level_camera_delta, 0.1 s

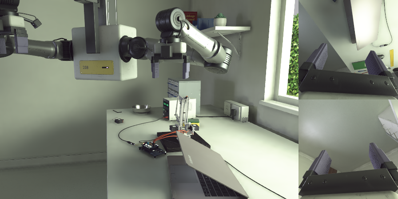R -456 -28 802, 0 100 0, 92 0 -40, 94. L 70 59 799, 0 100 0, 92 0 -40, 94. Base. Camera 1149, 0 18 98, 100 1 0

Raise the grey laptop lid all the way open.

R500500500500500500500 L500500500500500500500 B483526444
